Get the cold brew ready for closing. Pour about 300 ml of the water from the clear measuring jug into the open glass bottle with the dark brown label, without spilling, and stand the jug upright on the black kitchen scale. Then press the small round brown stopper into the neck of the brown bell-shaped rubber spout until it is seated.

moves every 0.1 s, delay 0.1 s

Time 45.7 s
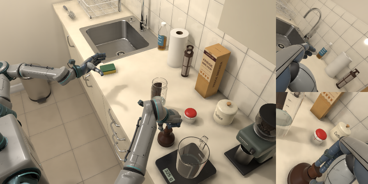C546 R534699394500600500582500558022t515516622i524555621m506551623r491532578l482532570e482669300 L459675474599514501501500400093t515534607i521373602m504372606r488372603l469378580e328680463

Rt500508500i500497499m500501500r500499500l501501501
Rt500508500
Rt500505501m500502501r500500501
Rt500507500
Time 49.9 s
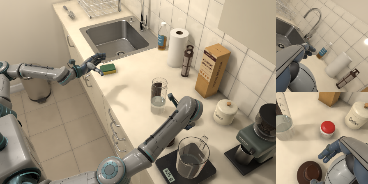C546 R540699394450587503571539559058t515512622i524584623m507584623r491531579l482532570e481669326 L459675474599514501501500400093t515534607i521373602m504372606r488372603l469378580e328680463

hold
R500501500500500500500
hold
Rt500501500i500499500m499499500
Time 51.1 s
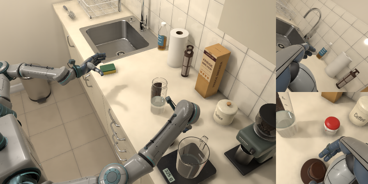C546 R537704395450586503571540559057t515512622i524584623m506584623r491531578l482532570e483672320 L459675473599514501501500400093t515534607i521373602m504372606r488372603l469378580e328680463

Rr500501500
Rt500504500i500495500m500495500r500501500
hold
Ri500495500m500495500
Rt500502500i500495500m500495500
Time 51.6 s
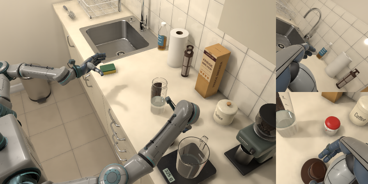C546 R537704395450586503571540559050t515515622i524580623m506579623r491532579l481532570e483672320 L459675473599514501501500400093t515534607i521373602m504372606r488372603l469378580e328680463

Rt500502500i500495500m500495500
Rt499497500i500495500m500495500
Ri500495500m500495500
Ri500495500m500495500
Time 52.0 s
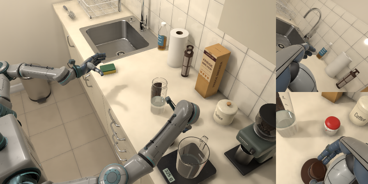C546 R537704395450586503571540559045t515514622i524573623m506573623r491532579l481532570e483672320 L459675474599514501501500400093t515534607i521373602m504372606r488372603l469378580e328680463

Rt500499500i500495500m500495500
Ri500495500m500495500
Ri500495500m500499500
Ri500495500m500501500
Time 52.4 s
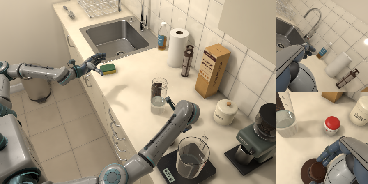C546 R537704395450586503571540559040t515513622i524567623m506568623r491532579l481532570e483672320 L459675474599514501501500400093t515534607i521373602m504372606r488372603l469378580e328680463

Ri500494500
Rt500503500i500498500m500497500r500500499
Rt501509499i499497499m500494498r500499497l501500498
Rt501515497i499495498m500491497r500499496l502499496
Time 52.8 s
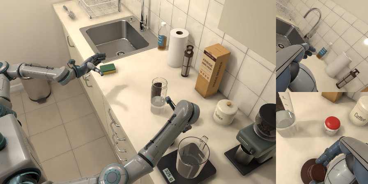C546 R537704395450586503571540559034t515516622i524564623m506566623r491532578l482532570e483672320 L459675474599514501501500400093t515534607i521373602m504372606r488372603l469378580e328680463

Rt501516497i499493498m500492497r500499496
Ri499493498r500499496l502500496
Rt501511498i499492499m499493499r500499496l502500496
Ri499493498m499494499r500499496l501500496
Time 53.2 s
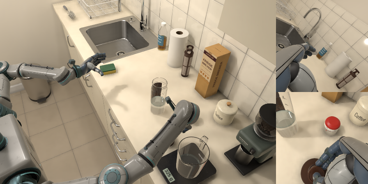C546 R537704395450586503571540559010t516532619i522556621m506558620r492530574l483531564e483672320 L459675474599514501501500400093t515534607i521373602m504372606r488372603l469378580e328680463

Rt500504499i500495499m500495500r500499496l501499496
Rt500502500r500499496l500499496
Rt500503500m500498501r500499496
Rt500506499i500496499m500496500r500499496l500500498
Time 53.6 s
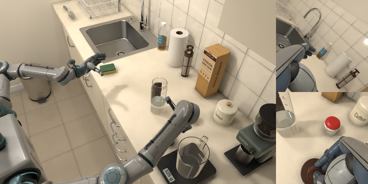C546 R537704395450586503571540559007t516532620i523553621m506554621r492529569l483530559e483672320 L459675474599514501501500400093t515534607i521373602m504372606r488372603l469378580e328680463

Rt500508499i500495499m500495500r500500496l500501498
Rt500508498i499495498m500494499r500500496
Rt500510497i499494498m500493498r500500496
Rt500505498i499497499m500497499r500500499
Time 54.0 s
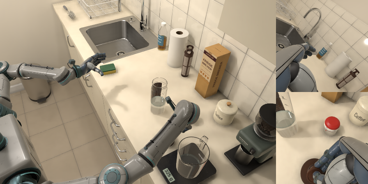C546 R537703395450586503571540559005t516532620i523552620m506553622r492529565l483531557e483672320 L459675473599514501501500400093t515534607i521373602m504372606r488372603l469378580e328680463

Rt500500499i500501500m500501499r500500502l500499501
Rt500498500i500502501m500503500r500500502
Rt500496500i500504501m500505500
Rt499489501i500513502m500515500r500500503l500500502
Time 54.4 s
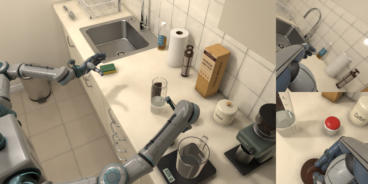C546 R537704395450586502571540559010t516530620i524555621m507555622r492529567l483530558e483672320 L459675473599514501501500400093t515534607i521373602m504372606r488372603l469378580e328680463

Rt499474501i501528502m499522500r500501506l500501505
Rt499475501i500530501m500525501r500501506l500501507
Rt499487500m500520500r499502507l500501507
Rm500512500l500502507
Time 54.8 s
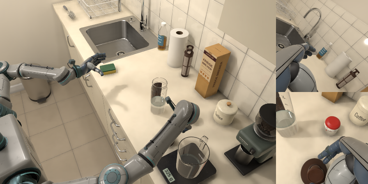C546 R537704395450586502571540559064t515505622i524585623m506582623r492530574l483531564e483672320 L459675474599514501501500400093t515534607i521373602m504372606r488372603l469378580e328680463

Rl500501503
R501497500r500501502l500501502
R501493500l500501502
R501487500501500499500
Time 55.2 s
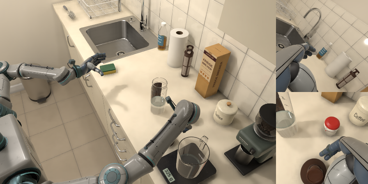C546 R538702395450586503571540559066t515507622i524588623m506588623r491531578l482532568e483672321 L459675473599514501501500400093t515534607i521373602m504372606r488372603l469378580e328680463

R501482500501499498500l500500502
R500484500503498495500
R497491500505496490500
R494496498507495487500l500500501
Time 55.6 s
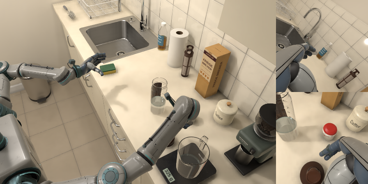C546 R537696395457590505572531562066t515507622i524588623m506588623r491531579l482532570e483670316 L459675474599514501501500400093t515534607i521373602m504372606r488372603l469378580e328680463

R492496498509494486500
R492496498509494485500e501510464
R492497499509494485500
R493499499509493485500t500502500i500501500m500499500r500500499
